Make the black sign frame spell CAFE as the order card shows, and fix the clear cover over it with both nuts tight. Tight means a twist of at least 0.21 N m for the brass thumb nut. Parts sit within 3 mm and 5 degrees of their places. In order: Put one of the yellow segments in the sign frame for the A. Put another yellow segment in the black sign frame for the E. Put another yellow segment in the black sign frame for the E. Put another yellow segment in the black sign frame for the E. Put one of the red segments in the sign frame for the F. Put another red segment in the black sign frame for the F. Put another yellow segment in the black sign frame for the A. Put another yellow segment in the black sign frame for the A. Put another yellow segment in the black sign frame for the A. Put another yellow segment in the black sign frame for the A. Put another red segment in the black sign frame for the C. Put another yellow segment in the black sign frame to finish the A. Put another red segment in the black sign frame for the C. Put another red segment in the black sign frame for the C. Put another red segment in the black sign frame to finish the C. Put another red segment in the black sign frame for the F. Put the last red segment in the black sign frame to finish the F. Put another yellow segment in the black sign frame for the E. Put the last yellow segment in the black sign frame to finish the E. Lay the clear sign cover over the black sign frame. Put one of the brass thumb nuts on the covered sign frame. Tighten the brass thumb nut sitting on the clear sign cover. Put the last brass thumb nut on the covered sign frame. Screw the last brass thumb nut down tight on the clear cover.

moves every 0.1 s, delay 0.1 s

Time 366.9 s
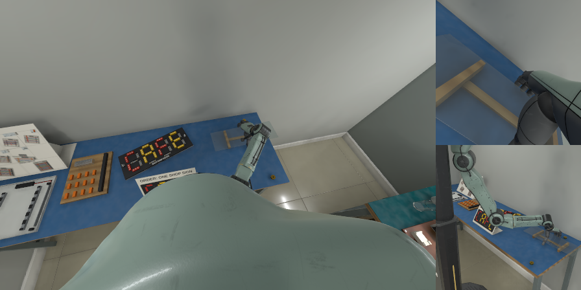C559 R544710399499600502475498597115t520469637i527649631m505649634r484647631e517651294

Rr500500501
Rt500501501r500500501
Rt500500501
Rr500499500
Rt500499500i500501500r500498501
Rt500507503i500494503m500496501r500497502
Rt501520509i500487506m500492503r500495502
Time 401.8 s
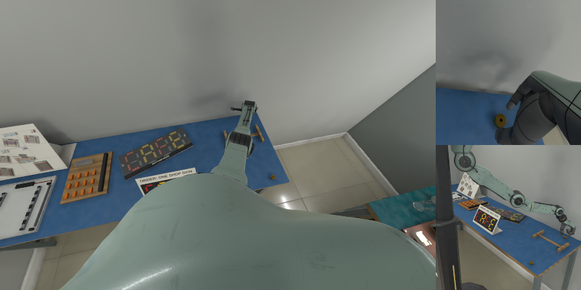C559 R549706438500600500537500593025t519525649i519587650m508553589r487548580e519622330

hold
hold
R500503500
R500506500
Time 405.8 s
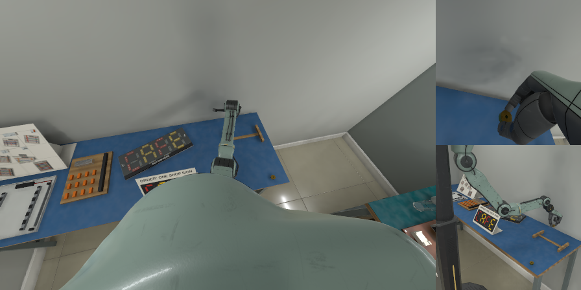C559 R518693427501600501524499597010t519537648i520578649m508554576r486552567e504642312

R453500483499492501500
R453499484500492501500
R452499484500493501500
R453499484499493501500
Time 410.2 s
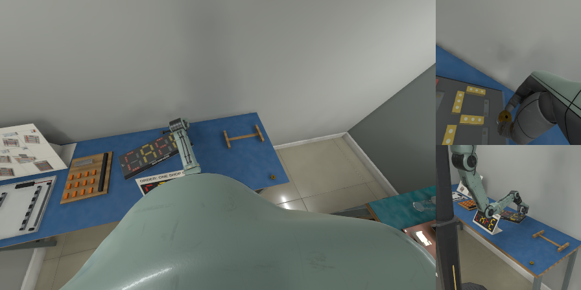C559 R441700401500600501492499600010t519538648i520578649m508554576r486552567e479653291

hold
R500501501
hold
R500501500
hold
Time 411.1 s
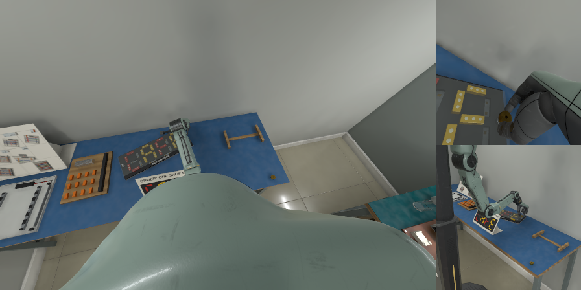C559 R441700401500600501492499600010t519537649i521578649m508554576r486552567e479653291

R500501501
hold
R500500500
Rt502508498
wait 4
Rt501507498i501493498m500500501r500500501
Rt500499500i500501500m500500502r500499502
Rt499495500i500505500m500500503r500499503
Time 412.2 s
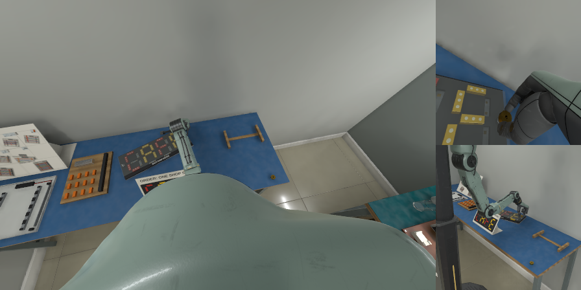C559 R441700401500600501492499600011t520536649i521578649m508554577r486552568e479653291

Rt495496500i504504500m500500503
Rt489500500i511500500m500500503r500500502
Rt485506500i515495500r500500502
Rt486509500i513492500m500500502
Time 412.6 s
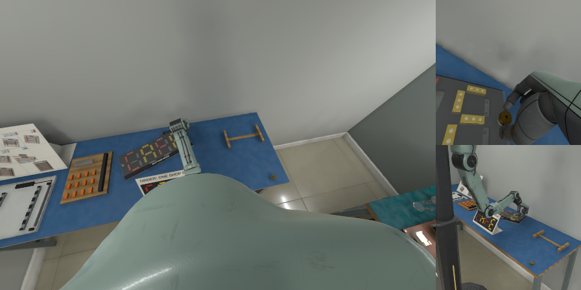C559 R441700401500600501492499600013t509535649i532580649m508554580r486551571e479653291

Rt493509500i506492500r500500502
Rt502509500i499492499m500500502
Rt507510499i495491498
Rt509506500
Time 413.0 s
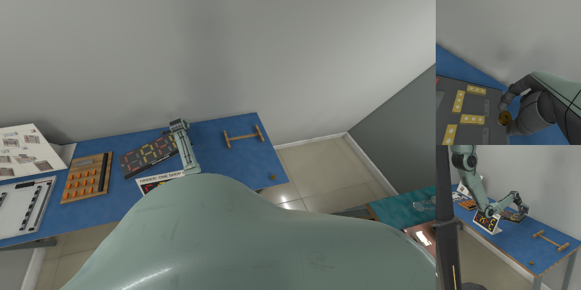C559 R441700401500600500492500600000t503544649i536570649m508554582r486551573e479653291

Ri496495499r500499501
Rt509504499m500500501
Rt509504499i495496498
Rt511504498i494496497
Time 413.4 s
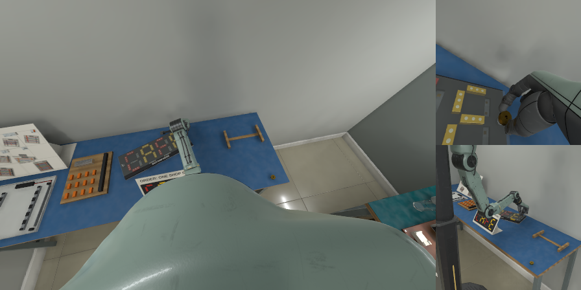C559 R441700401500600501492499600002t506542649i533572650m508554583r486550574e479653291

Rt512505498i493496497
Rt512506498i493495498
Rt512507498i493494498
Rt511509498i495493498
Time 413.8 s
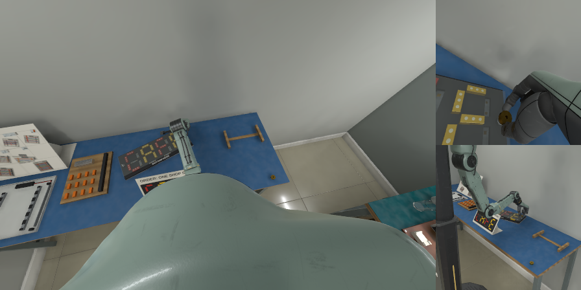C559 R441701401500600501492499600009t513537649i526576649m508554583r486550574e479653291

Rt506500500i496501500
Rt504499500i499503500
Rt503497500i500504500
Rt499498499i502503499
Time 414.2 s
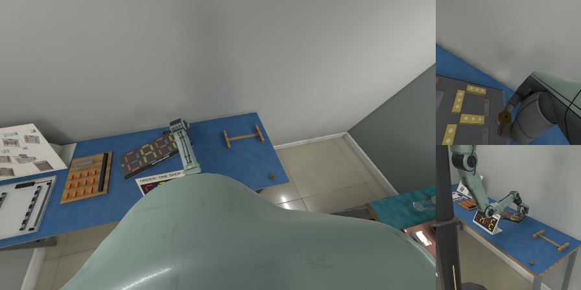C559 R441700401500600501492499600014t519535649i521580650m508554584r486550574e479653291

Rt492500500i508501500
Rt485504500i513496500
Rt484508500i514492500
Rt490509499i509492499r500500501
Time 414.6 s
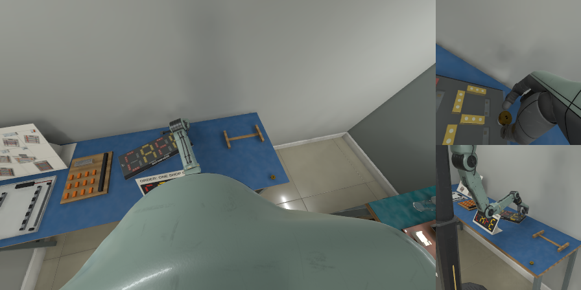C559 R441700401500600501492499600010t505537649i534578649m508554584r486550574e479653291

Rt499509499i502492499
Rt506509499i497491499
Rt508509499i495491498
Rt508506500i495494499
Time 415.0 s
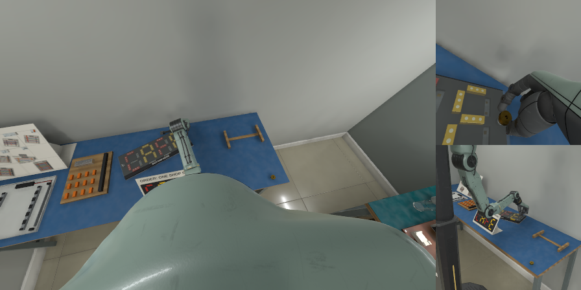C559 R441700401500600501493499600000t504544649i536570649m508554584r486550575e479653291

Rt508505500i495495498
Rt509505499i495495498
Rt511505499i495496498
Rt512505499i493496498
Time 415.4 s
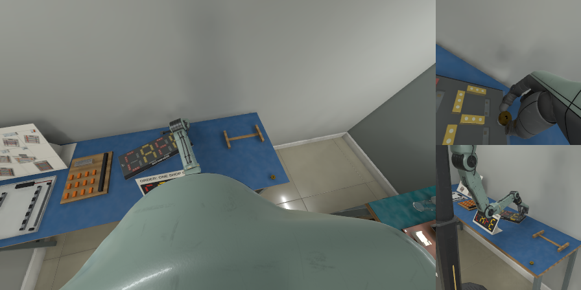C559 R441700401500600501492499600004t506541649i532573650m508554584r486550575e479653291

Rt513506498i493495497
R500500500t512507498i493494498
Rt511508497i495493497
hold
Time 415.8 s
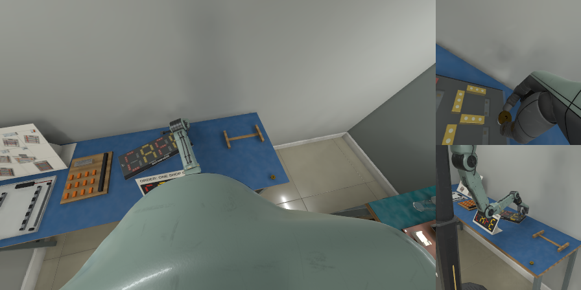C559 R441700401500600501492499600010t515537649i524577650m508554584r486550575e479653291

Rt503499500i497501500
Rt502496500i499505500
Rt500496500i500505500
Rt495498500i506503500
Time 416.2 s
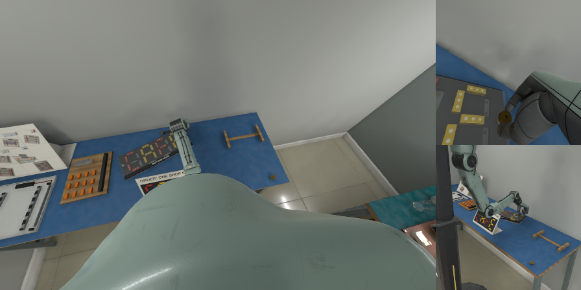C559 R441700401500600501492499600014t519534649i521580649m508554584r486550575e479653291

Rt488502500i512498500
Rt484507500i515493500
Rt487509500i512492500
Rt495509499i504492499
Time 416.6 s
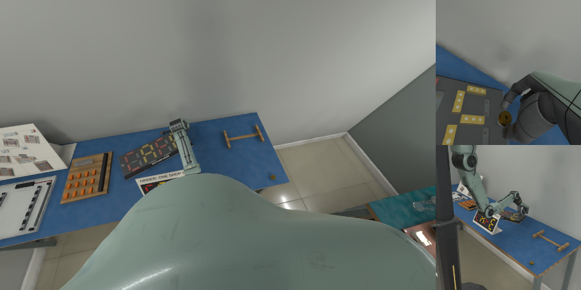C559 R441700401500600501492499600008t503538649i537576650m508554584r486550575e479653291

Rt504510499i498491499
Rt508510499i495490498
Rt508506500i495494499
Rt508505500
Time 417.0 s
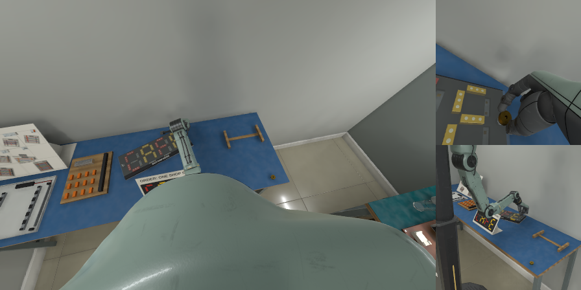C559 R441700401500600501492499600000t504545649i536570649m508554584r486550575e479653291

Rt509504499i496496498
Rt510504499i495496498
Rt511504499i494497498
Rt511505498i493496498
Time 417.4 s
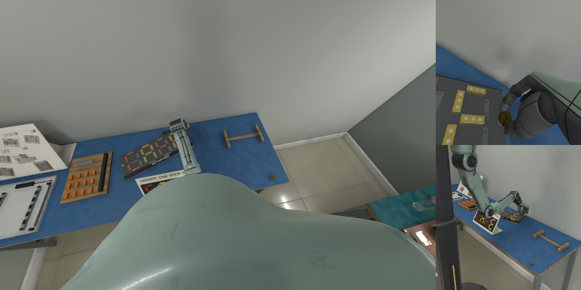C559 R441700401500600501492499600004t507541649i532573650m508554584r486550575e479653291

Rt511506498i493495498
Rt511507498i494494498
Rt510509498i496493498
Rt505500500i497502500
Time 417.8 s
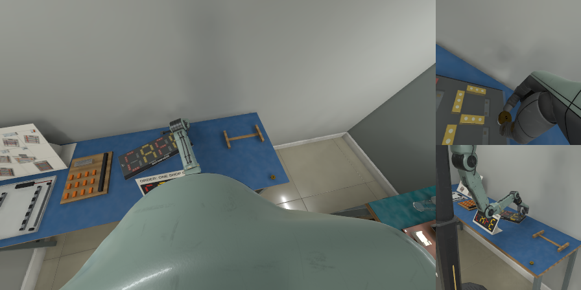C559 R441700401500600501492499600010t517537649i522576650m508554584r486550575e479653291

Rt503497499i498504499
Rt502496499i499505499
Rt498497500i503503500
Rt490500500i509500500
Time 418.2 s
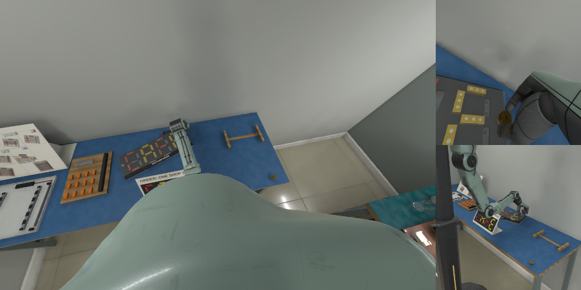C559 R441700401500600501492499600016t519533649i521581649m508554584r486550575e479653291

Rt485505500i515495500
Rt485509500i514492500
Rt492509500i508492500
Rt500509499i500492499
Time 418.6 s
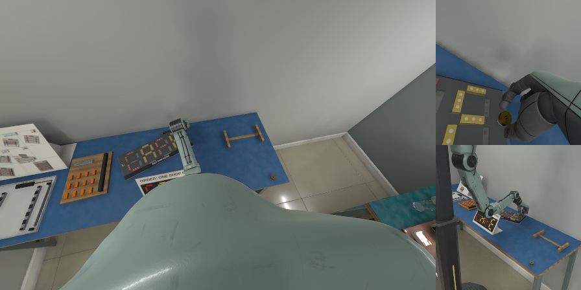C559 R441700401500600501492499600005t502540649i538574649m508554584r486550575e479653291

Rt506510499i495491498
Rt508509499i495491498
Rt508505500i496495499
Rt508504500i496496499
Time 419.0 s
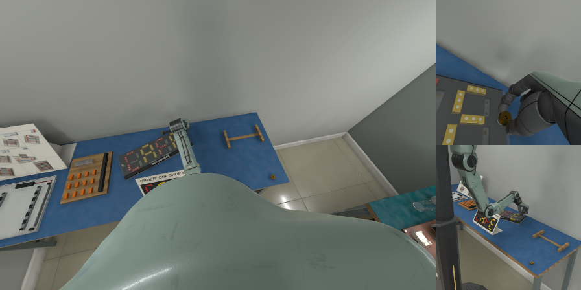C559 R441700401500600501493499600000t504544649i535570649m508554584r486550575e479653291

Rt509504499i495497498
Rt510504499i494497498
Rt512505498i494496498
Rt512506498i493496498
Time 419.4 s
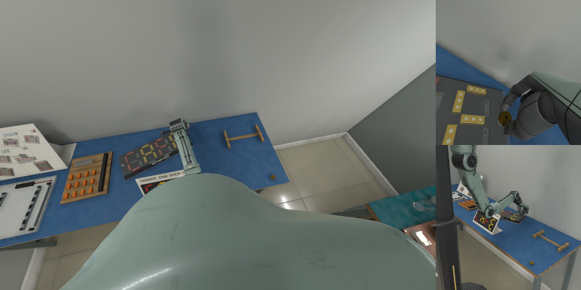C559 R441700401500600501492499600006t509540649i530574649m508554584r486550575e479653291

Rt512507498i493495498
Rt511508498
Rt509510498i497493498
Rt504499500i498502500
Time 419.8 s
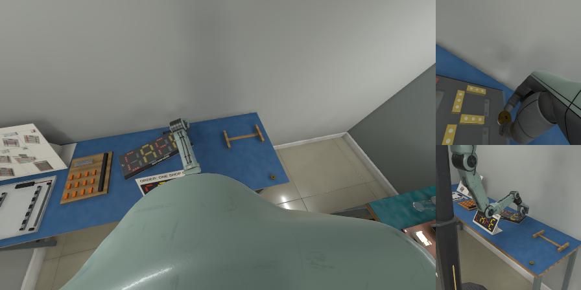C559 R441700401500600501492499600011t517536649i522577650m508554584r486550575e479653291

Rt503496499i499505500
Rt501497499i501504500
Rt494499500i507502500
Rt487503500i513497500
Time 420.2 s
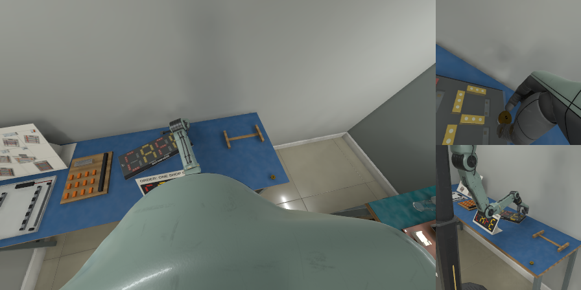C559 R441700401500600501492499600016t518533649i523582650m508554584r486550575e479653291

Rt484508500i515493500
Rt488509500i510491500
Rt497509499i503492499
Rt505510499i497491498
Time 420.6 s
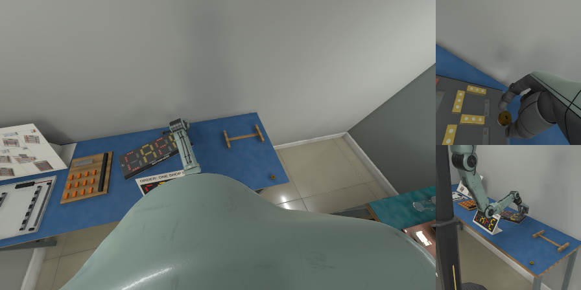C559 R441700401500600501492499600003t501542649i538573650m508554584r486550575e479653291

Rt508510499i495491498
Rt509506500i496494499
Ri496495499
Rt509505499i495495498
Rt510505499i494496498
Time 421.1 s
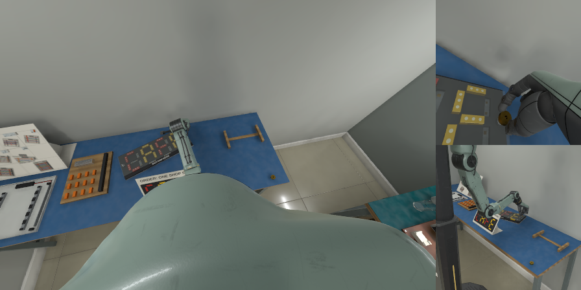C559 R441700401500600501492499600001t504543649i535571650m508554584r486550575e479653291

Rt512505498i493496497
Rt513506498i493495497
Rt512507498i493494498
Rt511508498i494493498
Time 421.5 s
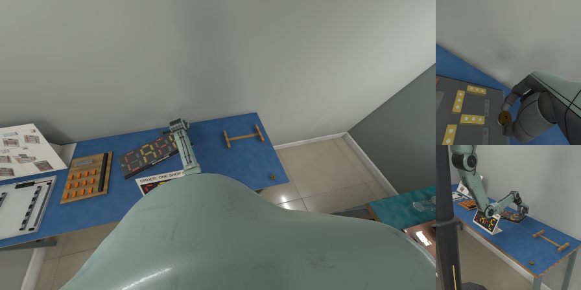C559 R441700401500600501492499600008t511538649i528576650m508554584r486550575e479653291

hold
Rt503500499i497501499
Rt502497499i499504499
Rt501496500i500505500
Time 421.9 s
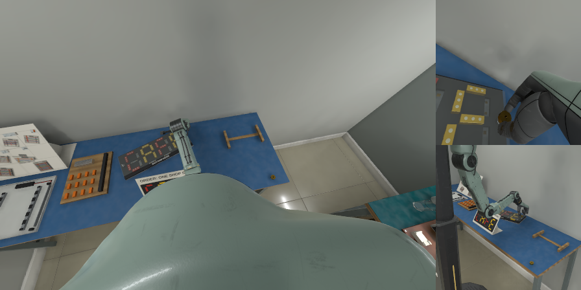C559 R441701401500600501492499600012t518536649i521578649m508554584r486550575e479653291

Rt496498500i504503500
R500500500t489501500i510499500
Rt485506500i515494500
Rt486508500i514492500
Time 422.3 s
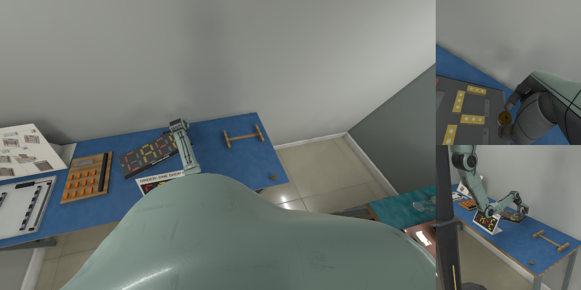C559 R441700401500600501492499600016t514533649i526581649m508554584r486550575e479653291

Rt493509500i506492500
Rt502509499i499492499
Rt508510499i495491498
Rt509506500i495493499
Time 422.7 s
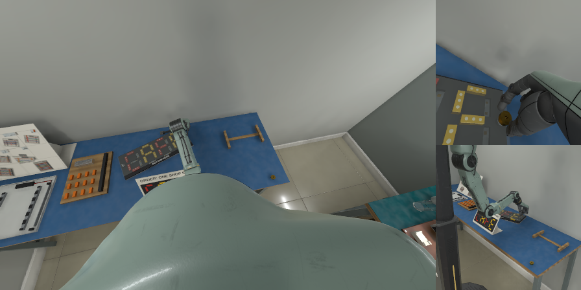C559 R441700401500600500492500600000t503544649i537570649m508554584r486550575e479653291

Rt508505500i496495499
Rt509504499i496496498
Rt509505499i495496498
Rt510505499i494497498
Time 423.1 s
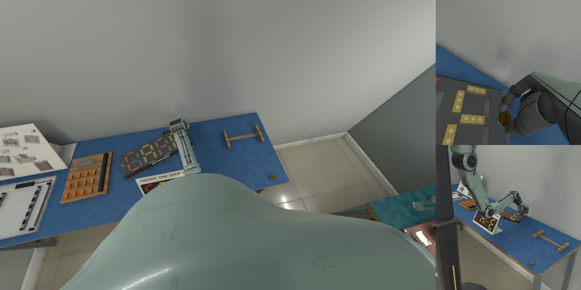C559 R441700401500600501492499600002t506542649i534571649m508554584r486550575e479653291

Rt511505498i493496498
Rt512506498i493495498
Rt512507498i494494498
Ri495493498
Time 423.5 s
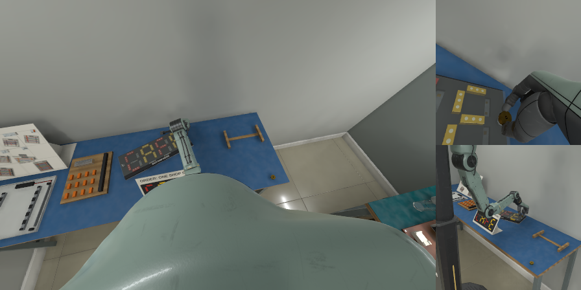C559 R441701401500600501492499600009t513538649i525576650m508554584r486550575e479653291

Rt505500499i496501499
Rt503498499i498504499
Rt502496499i500505500
Rt499497500i503504500
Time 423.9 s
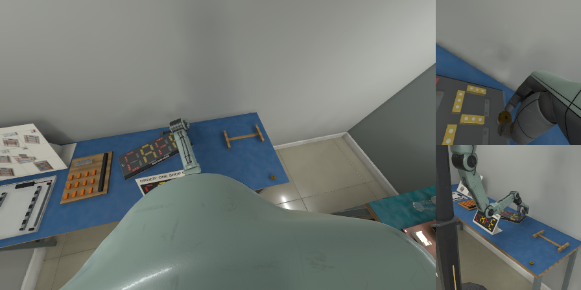C559 R441701401500600501492499600013t519535649i520579649m508554584r486550575e479653291

Rt492500500i508501500
Rt486504500i514496500
Rt484508500i514492500
Rt490509500i509492500
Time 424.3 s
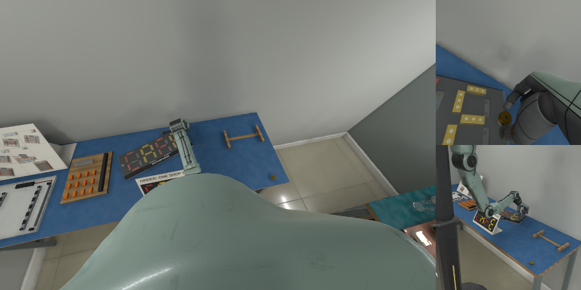C559 R441700401500600501492499600015t511534649i529581649m508554584r486550575e479653291

Rt499509499i502492499
Rt506510499i496491498
Rt508509499i495491498
Rt508505500i496495499
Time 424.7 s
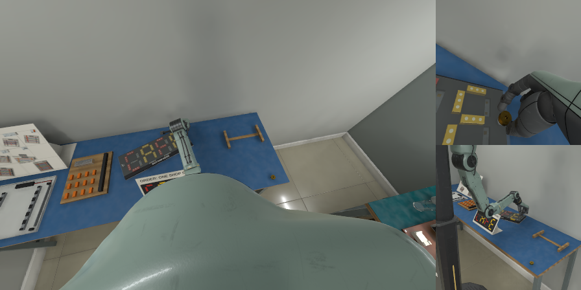C559 R441701401500600500492500600000t503544648i537570649m508554584r486550575e479653291

Rt508505500i496496499
Rt509504499i495496498
Rt510504499i494497498
Rt512505499i494496498
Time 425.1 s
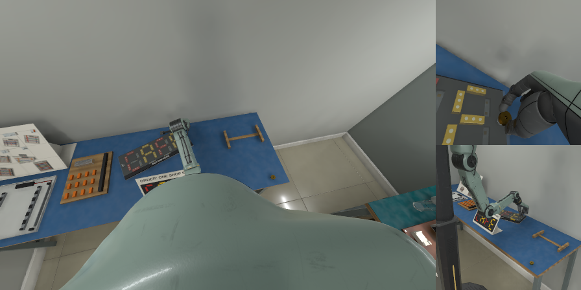C559 R441700401500600501492499600003t506542649i533572649m508554584r486550575e479653291

Rt512506498i493496498
Rt512507498i493495498
Rt511508498i494494498
Rt510509498
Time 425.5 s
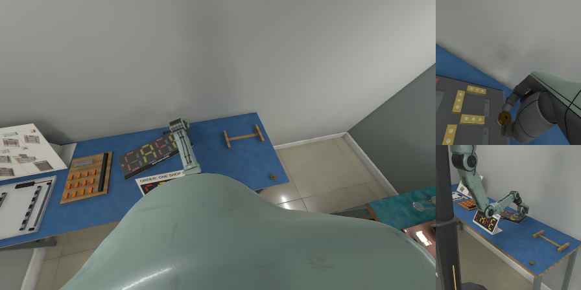C559 R441700401500600501492499600010t514537649i524577650m508554584r486550575e479653291

Rt505500500i498502500
Rt503497499i499504500
Rt501497499i501504500
Rt495499499i505502499
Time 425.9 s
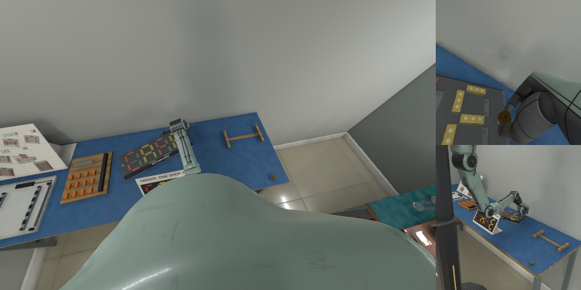C559 R441700401500600501492499600014t519534649i521580650m508554584r486550575e479653291

Rt488502500i512498500
Rt484507500i515494500
Rt487509500i512492500
Rt495509500i504492500
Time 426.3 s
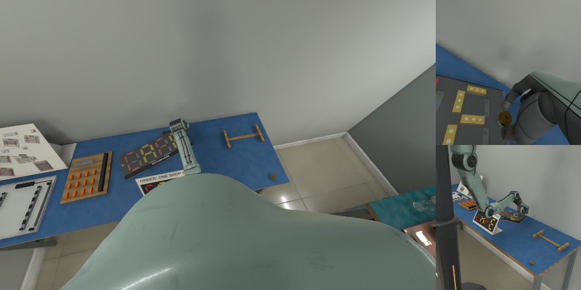C559 R441700401500600501492499600010t505537649i535578650m508554584r486550575e479653291

Rt503509500i498491499
Rt508510499i495491498
Rt509507500i495494498
Rt509505499
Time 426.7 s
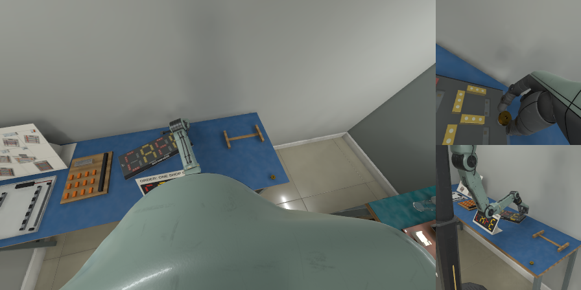C559 R441700401500600500492500600000t503544649i536571649m508554584r486550575e479653291

Rt509505499i495495498
Rt510505499i495495498
R500500500t511505499i494496498
Rt511506498i493495497
